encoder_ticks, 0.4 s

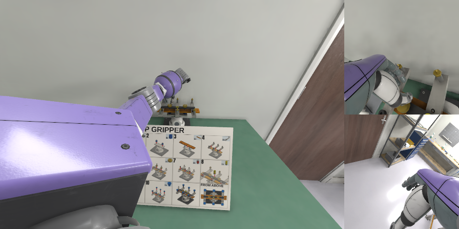R joints 45 110 21 99 103 -92 23, 380 -437 476, 0 0 -100, 98 -18 0, 96, tips 15 -12 123, 21 106 124, 4 106 125, -13 107 122. L joints 94 65 -47 42 28 -92 79, 430 733 176, -1 3 -100, 34 -94 -3, 27, tips 22 -28 124, 24 -70 125, 6 -71 125, -10 -40 66. Torso joints 432. Base. Head 63 32. Camera 127 81 517, 39 76 -52, 89 -45 0
2565,3298,2285,3170,3223,1007,2311,96,15,-12,123,21,106,124,4,106,125,-13,107,122,3119,2787,1512,2530,2371,1005,2945,27,22,-28,124,24,-70,125,6,-71,125,-10,-40,66,432,0,0,2048,2766,2407

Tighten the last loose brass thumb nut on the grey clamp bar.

2565,3298,2285,3170,3223,1007,2311,96,15,-12,123,21,106,124,4,106,125,-13,107,122,3058,2831,1528,2644,2412,958,2994,39,13,-17,125,24,-71,125,6,-70,125,-10,-40,66,432,0,0,2048,2764,2407
